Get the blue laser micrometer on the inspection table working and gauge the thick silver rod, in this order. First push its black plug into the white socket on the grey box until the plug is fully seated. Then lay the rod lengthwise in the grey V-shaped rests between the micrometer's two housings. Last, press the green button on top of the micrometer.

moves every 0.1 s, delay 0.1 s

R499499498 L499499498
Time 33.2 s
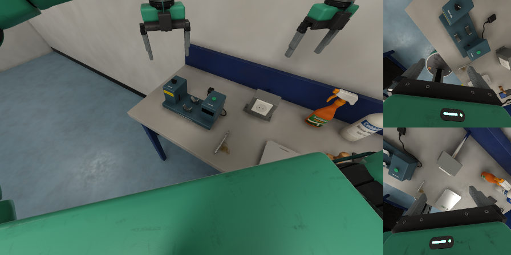C556 R599558365500600501598500522110e640505280 L481557357500600500597500522110e406515303

R500499498
R502499498500501500500
R506499498501503501500
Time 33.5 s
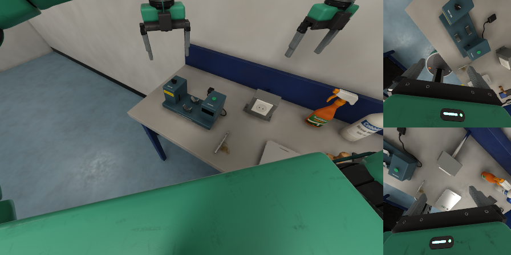C556 R600558365500600501598500522110e640505280 L481557357500600500597500522110e406515303

R510499497501505502500
R514499496501506502500
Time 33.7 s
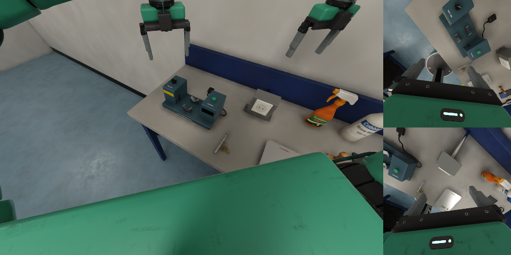C556 R601559365499600501598501520110e641506279 L481557357500600500597500522110e406515303

R517500495501508503500e508508492
R520502495502509504500e510511489
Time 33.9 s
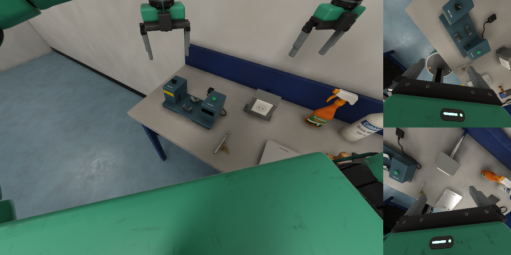C556 R604559364497600502599502516110e642508277 L481557357500600500597500522110e405515303

R523504495502510505500e512515488
R524506494501512506500e513519488
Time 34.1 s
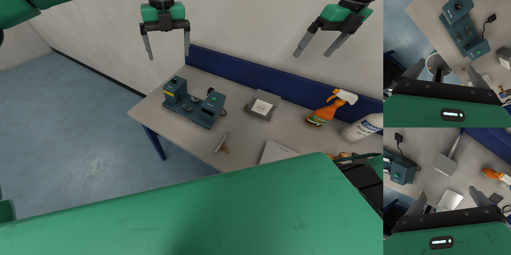C556 R608559363494600503599505509110e645511274 L481557357500600500597500522110e405515303

R524509494501513506500e513522489
R524513494500513507500e514526489
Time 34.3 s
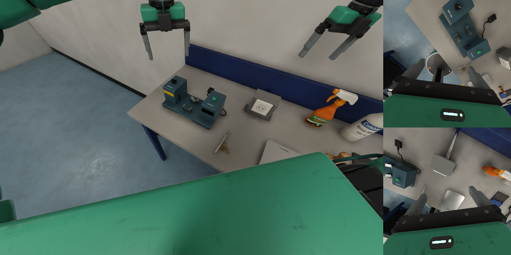C556 R614561363490599505599510500110e648515271 L481557357500600500597500522110e405515304

R522516495500513508500e513528491 L499499499
R519519496500513509500e512531493
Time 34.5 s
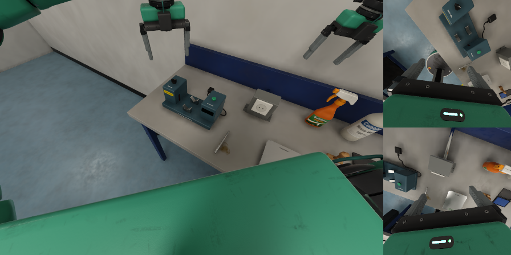C556 R619564362485599506598515491110e651521269 L481557357500600500597500522110e405515304

R514522497499513509500e511536496
R509525499498512510500e509538500
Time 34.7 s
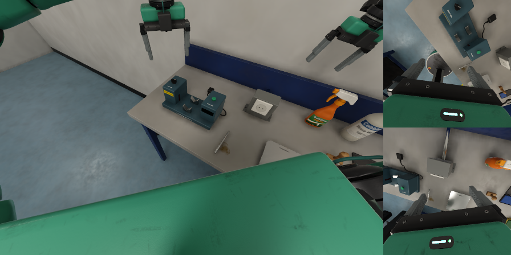C556 R623568361479597508596522481110e654528266 L481557357500600500597500522110e405515304

R503527502497511510500e506539505
R497528505497510510500e504541509
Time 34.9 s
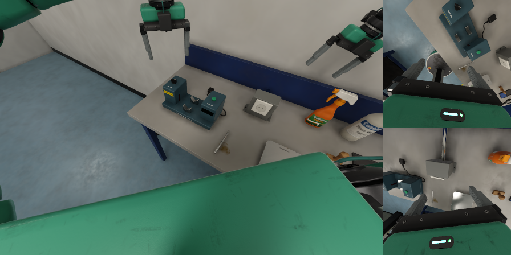C556 R626574362472596509592529472110e656536266 L481557357500600500597500522110e405515304

R490528508497509510500e502542513
R482528511496508510500e498544518
